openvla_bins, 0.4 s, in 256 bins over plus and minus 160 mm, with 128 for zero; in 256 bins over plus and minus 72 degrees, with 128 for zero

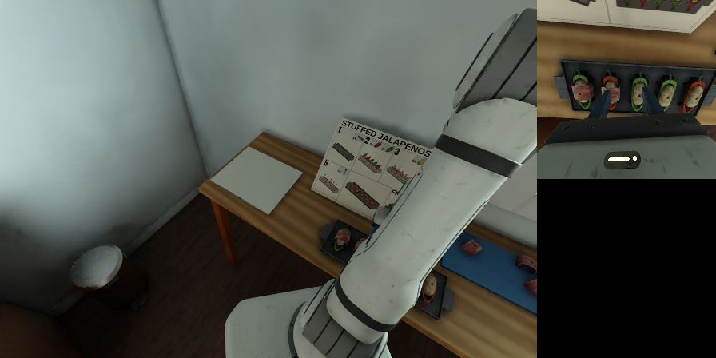R 352 187 724, 0 66 75, 90 34 -29, 55. Base. Head -9 48. Camera 1568, 0 -66 -75

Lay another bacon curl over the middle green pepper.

215 127 129 128 106 103 127 128 128 128 128 128
